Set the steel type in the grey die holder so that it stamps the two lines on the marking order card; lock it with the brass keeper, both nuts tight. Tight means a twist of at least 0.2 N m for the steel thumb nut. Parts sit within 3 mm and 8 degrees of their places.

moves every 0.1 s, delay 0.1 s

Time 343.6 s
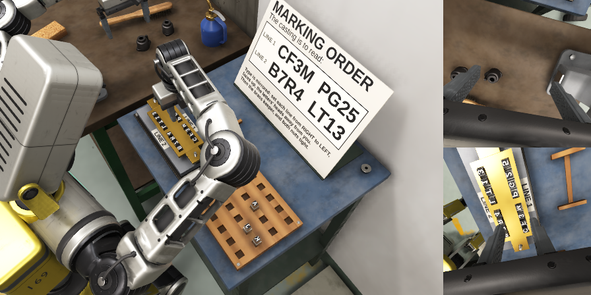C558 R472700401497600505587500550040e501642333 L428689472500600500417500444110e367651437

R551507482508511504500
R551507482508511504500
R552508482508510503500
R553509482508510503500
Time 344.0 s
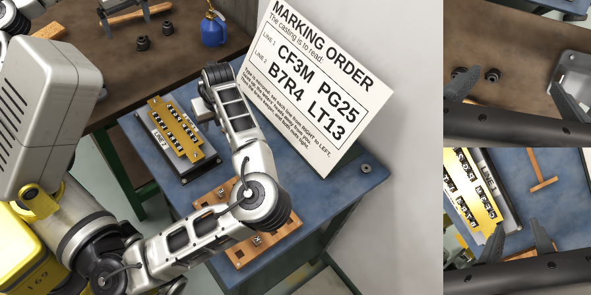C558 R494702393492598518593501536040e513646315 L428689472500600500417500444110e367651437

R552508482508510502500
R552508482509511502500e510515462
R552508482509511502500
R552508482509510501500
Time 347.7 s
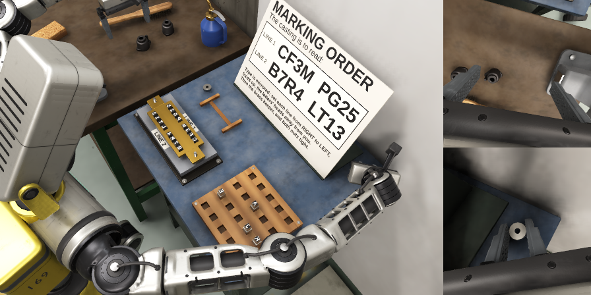C558 R594729378518572567596500473026e525681301 L428689472500600500417500444110e367651437

R500496498
R499490496
R496482490
R492475481
R483471475500498500500e498481458
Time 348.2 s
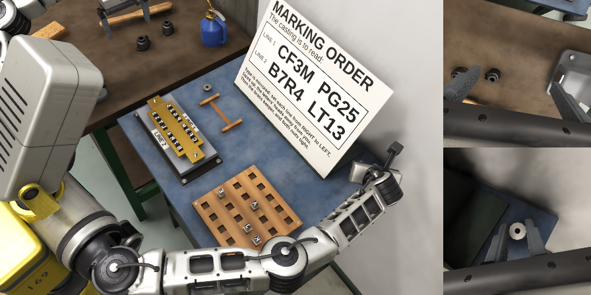C558 R594726377518572567596500473026e525679297 L428689472500600500417500444110e367651437

R469471477500494500500e494482453
R455476483500490500500e492487455
R446484490500486501500
R442488495500485501500
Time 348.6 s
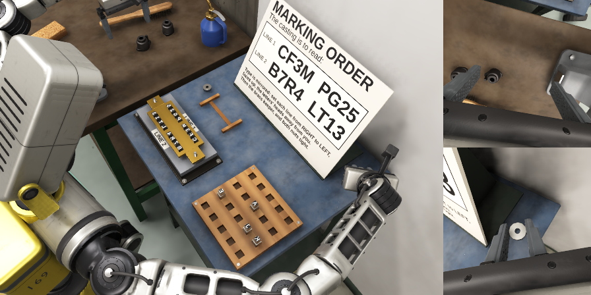C558 R582714367514572568598499480026e523672278 L428689472500600500417500444110e367651437

R441489498500484501500
R441489499500484501500
R441489499500484501500
R441489498500485500500
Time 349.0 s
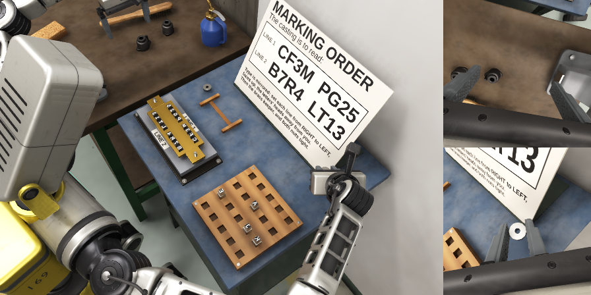C558 R560709365501572569600500499026e519672266 L428689472500600500417500444110e367651437

R440488498500484500500
R441488498500484500500
R441489497500484501500
R441489496500485501500
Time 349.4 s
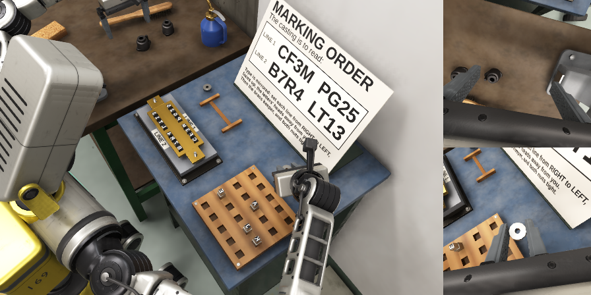C558 R535705364486572568598500521026e516674259 L428689472500600500417500444110e367651437

R440488497500485501500
R440490499500485500500e500495502
R441493502500485500500e502491506
R445499510500487501500
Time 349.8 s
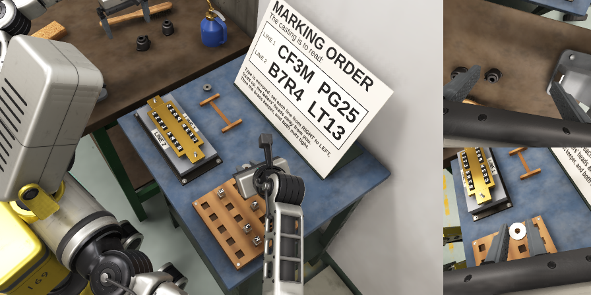C558 R507700362470572562590500544026e515673257 L428689472500600500417500444110e367651437

R452508521500491501500
R461515530500495501500
R470519534500498500500
R478519532
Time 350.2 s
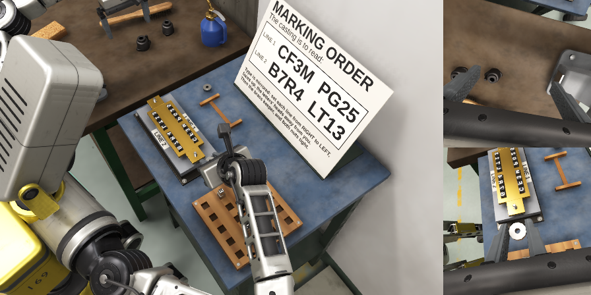C558 R486702370461572557583500556026e519669267 L428689472500600500417500444110e367651437

R484515526
R489511519e504493523
R493508513
R495504508
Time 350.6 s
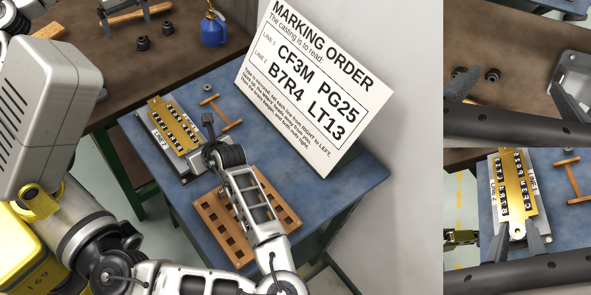C558 R478709381461572557583500556026e522665281 L428689472500600500417500444110e367651437

hold
R500500501
hold
hold
hold
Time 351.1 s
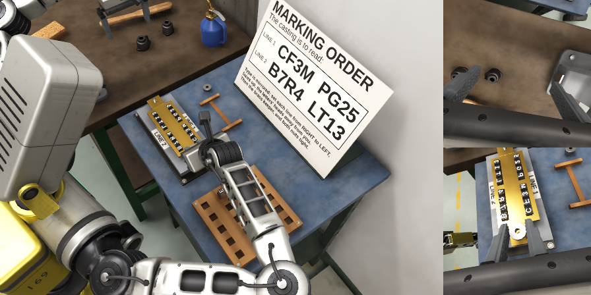C558 R477710383461572557583500556026e523665284 L428689472500600500417500444110e367651437

hold
R500502500
R500504500
R500504499
hold
R500502500
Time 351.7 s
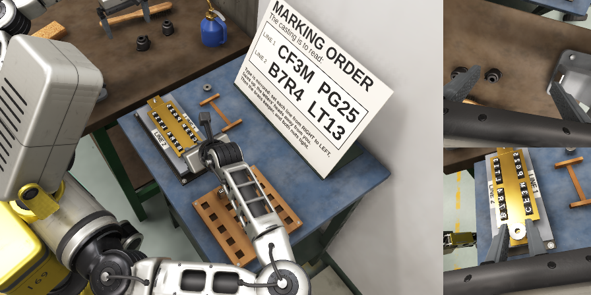C558 R477711383461572557583500556026e523665284 L428689472500600500417500444110e367651437

R500503500
R500504500
R500504500
R500504500
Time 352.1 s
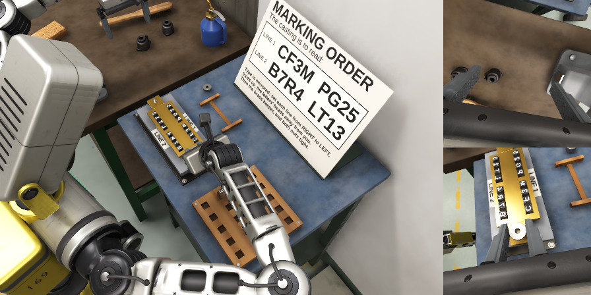C558 R477712383461572557583500556026e523666284 L428689472500600500417500444110e367651437

R500503500
R500503500
R500503500
hold
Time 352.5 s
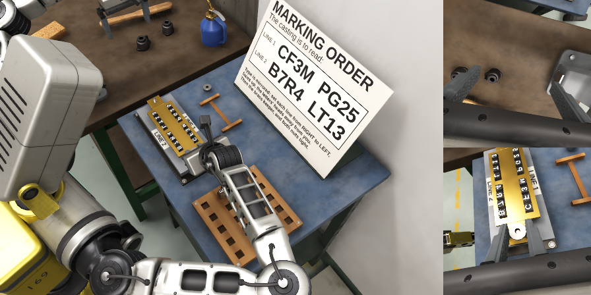C558 R477714383461572557583500556026e523666284 L428689472500600500417500444110e367651437

hold
R500502500500500500515
R500502500500500500512
hold
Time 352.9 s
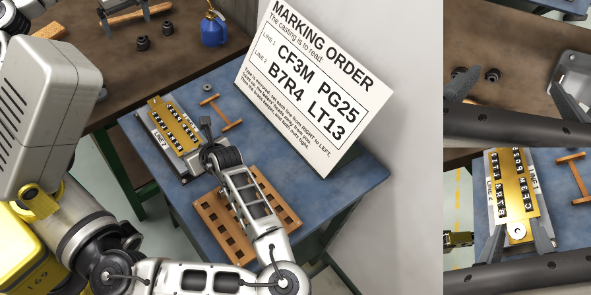C558 R477714383461572557583500556041e523666284 L428689472500600500417500444110e367651437

hold
R500500500497500498500
R500500500491500494500
R500500500487500491500
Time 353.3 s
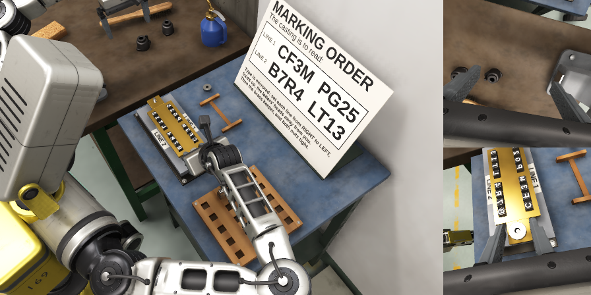C558 R477715383462575555583500556038e523666284 L428689472500600500417500444110e367651437

R501500500485500490500
R501501499485500491500
R501501499486500491500e492477527
R501501498486500490500
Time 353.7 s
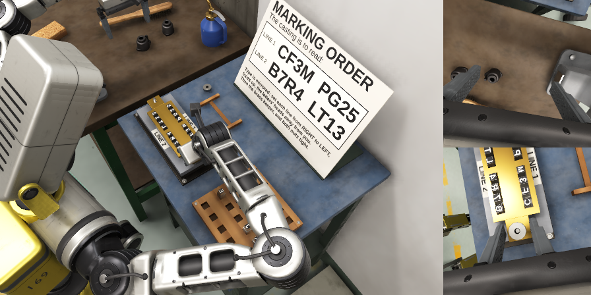C558 R477715382474589537583501556038e522658295 L428689472500600500417500444110e367651437

R501501498486500490500
R501502499485500490500
R501502499485500490500
R500502499486500490500
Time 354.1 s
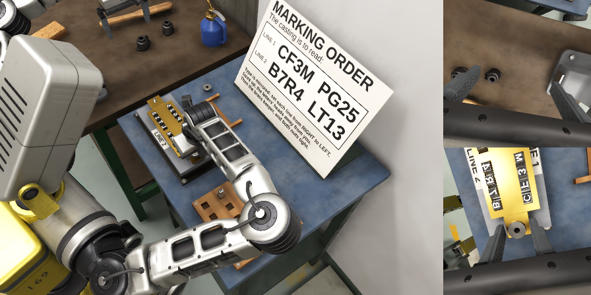C558 R478715382488598518583500556038e517649307 L428689472500600500417500444110e367651437

R501502498486500491500
R501502499489491492500
R501501500495476496500
R500500500499465499500
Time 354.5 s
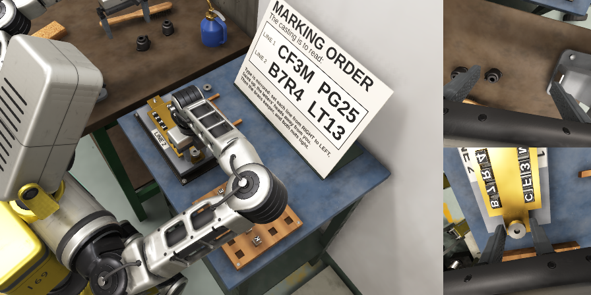C558 R478716381499600501580500560038e512645318 L428689472500600500417500444110e367651437

R500500499500461500500e503506500
R500500500500469500500
R500500500500485500500
R500500500500496500500
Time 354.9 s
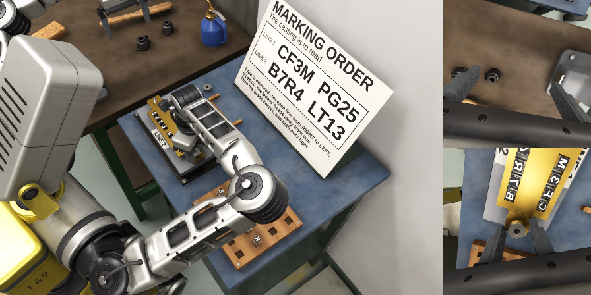C558 R478716381500600500539500592038e513648319 L428689472500600500417500444110e367651437

hold
R500500500500500500462
hold
hold
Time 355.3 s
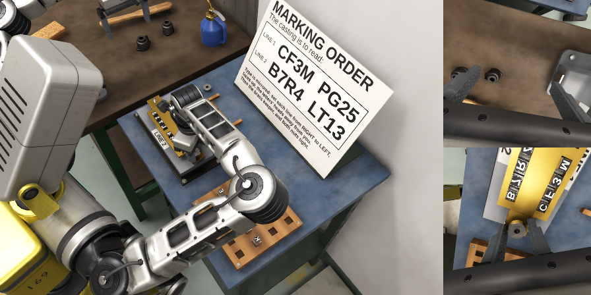C558 R478716381500600499538501593025e513648319 L428689472500600500417500444110e367651437

hold
R500500500500511500500
R500500500500531500500
R500501500500545500500
